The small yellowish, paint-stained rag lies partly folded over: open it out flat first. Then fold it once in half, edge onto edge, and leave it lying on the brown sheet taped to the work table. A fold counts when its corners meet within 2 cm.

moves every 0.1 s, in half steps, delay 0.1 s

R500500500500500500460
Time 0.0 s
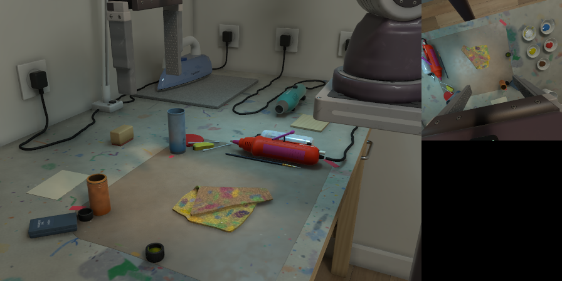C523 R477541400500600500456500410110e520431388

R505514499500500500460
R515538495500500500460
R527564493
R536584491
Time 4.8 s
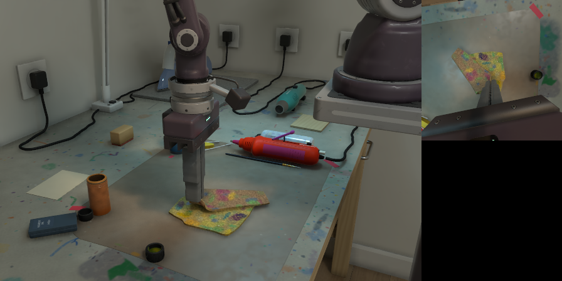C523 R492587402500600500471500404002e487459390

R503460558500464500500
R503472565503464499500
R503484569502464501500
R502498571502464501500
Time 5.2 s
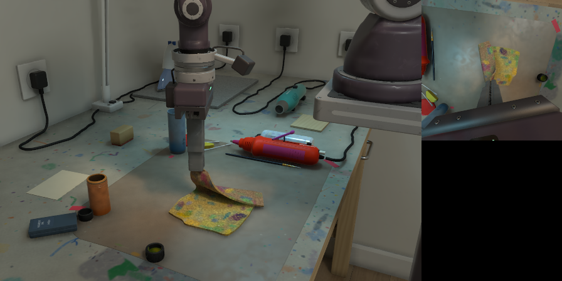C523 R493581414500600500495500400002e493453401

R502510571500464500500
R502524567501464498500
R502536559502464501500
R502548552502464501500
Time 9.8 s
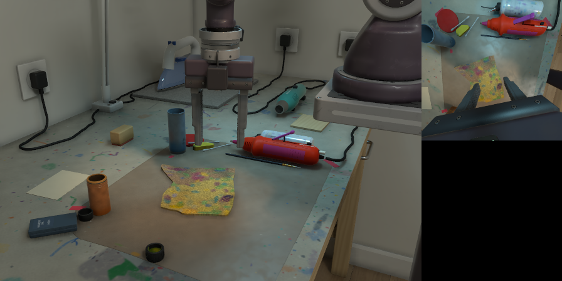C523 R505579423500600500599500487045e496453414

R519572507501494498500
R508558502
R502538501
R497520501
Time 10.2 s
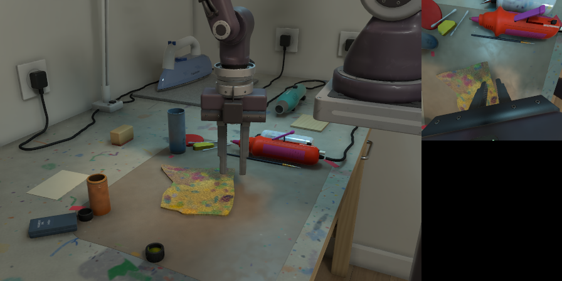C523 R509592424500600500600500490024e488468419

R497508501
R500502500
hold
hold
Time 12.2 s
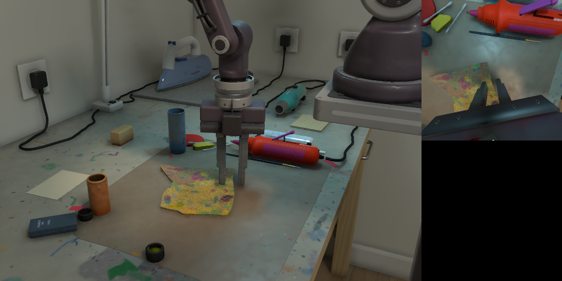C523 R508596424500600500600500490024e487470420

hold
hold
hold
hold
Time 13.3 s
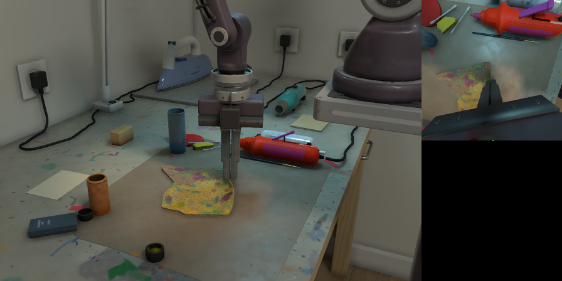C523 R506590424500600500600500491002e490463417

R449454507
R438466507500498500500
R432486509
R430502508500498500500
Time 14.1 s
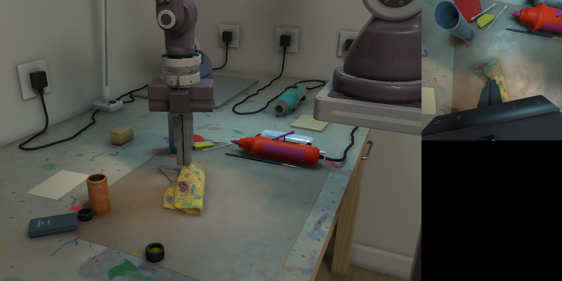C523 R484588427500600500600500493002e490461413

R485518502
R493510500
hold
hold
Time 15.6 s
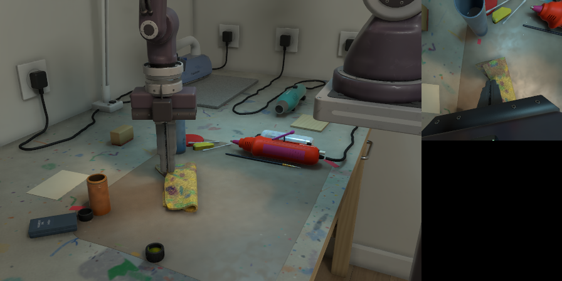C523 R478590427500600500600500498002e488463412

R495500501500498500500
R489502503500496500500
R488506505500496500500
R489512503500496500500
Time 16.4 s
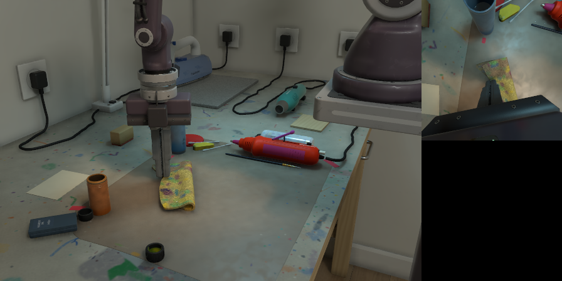C523 R476594428500600500600500501002e486467414

R500506500
R500504500
hold
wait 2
R500496500
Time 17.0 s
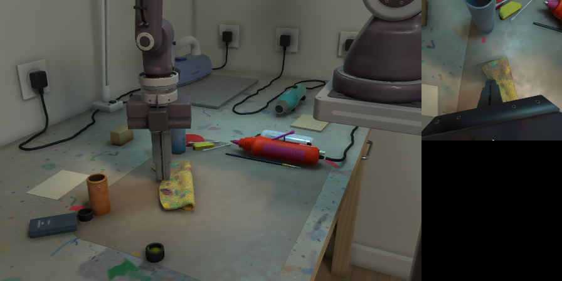C523 R476595428500600500600500501002e486468414

R500490500501500498500
R500484500501502498500
R499482502500504500500
R495490504500506500500
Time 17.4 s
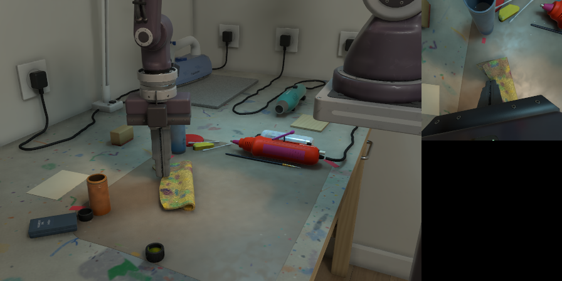C523 R476592428500600500600500500002e487466413

R493500508500508500500
R494510506
R496514502
R499514502
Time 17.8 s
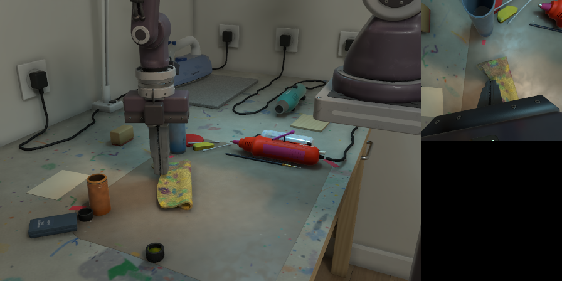C523 R475593429500600500600500496002e487467414

R499512502
R500508500
hold
hold
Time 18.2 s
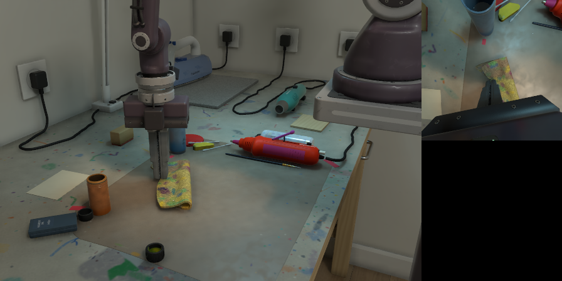C523 R475595429500600500600500496002e486468414

hold
R496502500500500500511
R488502500500500500521
R485502498
R487500499500500500531
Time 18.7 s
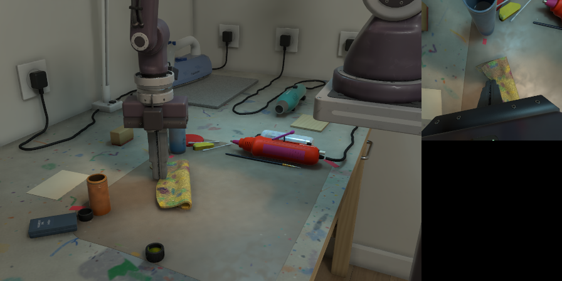C523 R473595429500600500600500496003e486469414

R488500500
R490496501
R493470500
R498436499499500502540
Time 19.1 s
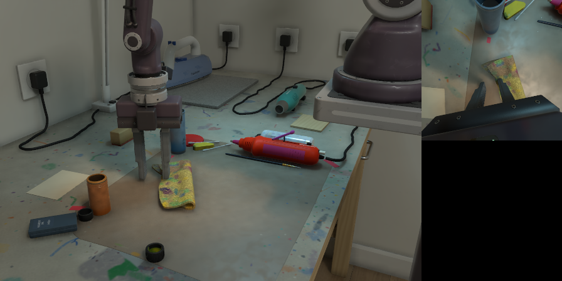C523 R471594429501600500600499496033e486467413

R511408493500500500540
R522400487500500500540
R530418481500500500537
R536444479
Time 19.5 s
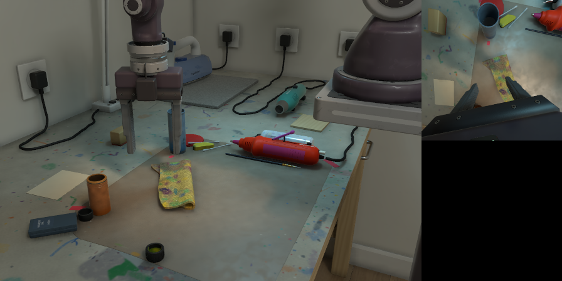C523 R474576427499600501600501496073e496452410

R529470482
R518486490
hold
hold
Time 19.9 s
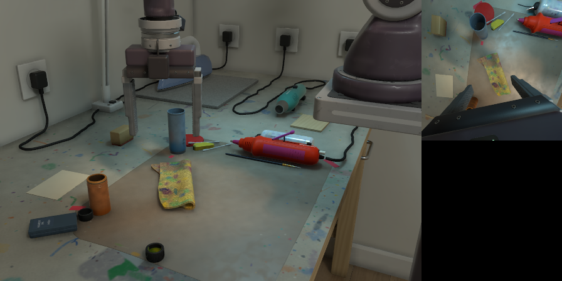C523 R478571424500600501600500496110e500447408

hold
hold
hold
hold
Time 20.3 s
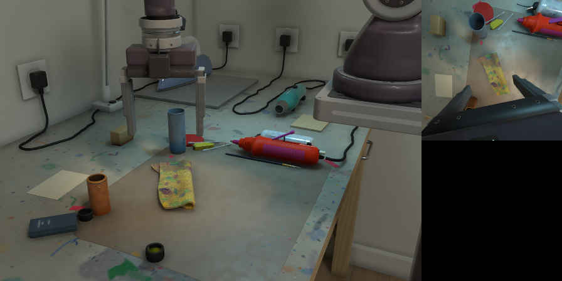C523 R478571424500600500600500496110e500447408

hold
hold
hold
hold
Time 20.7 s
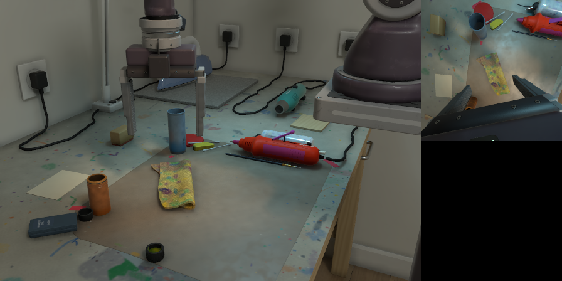C523 R478571424500600500600500496110e500447408

done
